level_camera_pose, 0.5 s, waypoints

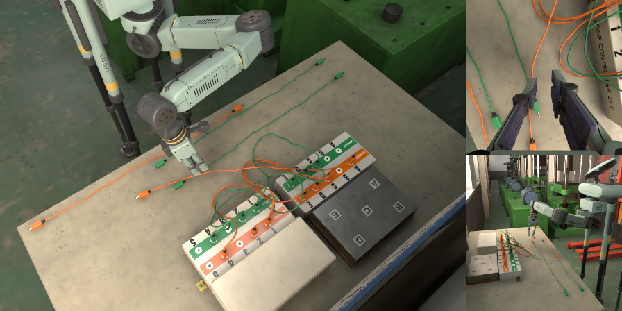R -92 903 515, 30 95 -2, 36 -13 -92, 21. Base. Camera 1009, 1 86 52, 100 -1 0
R477726379530595498536487408021 B500500500

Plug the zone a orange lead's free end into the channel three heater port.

R440731368483598489551499414021
